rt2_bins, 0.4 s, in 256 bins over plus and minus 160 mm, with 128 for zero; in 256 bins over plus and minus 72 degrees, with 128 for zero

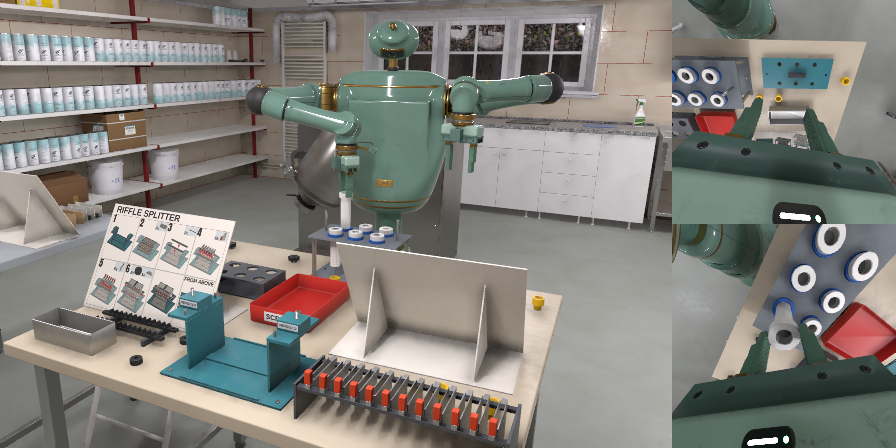R 309 -99 265, 0 0 -100, 84 54 0, 41. L 381 252 375, 0 0 -100, 42 91 0, 58. Base. Camera 2051 271 663, -94 -22 -27, -23 97 1

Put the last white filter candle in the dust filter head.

0 128 128 120 128 128 128 174 128 128 128 128 128 128 121 128 128 128
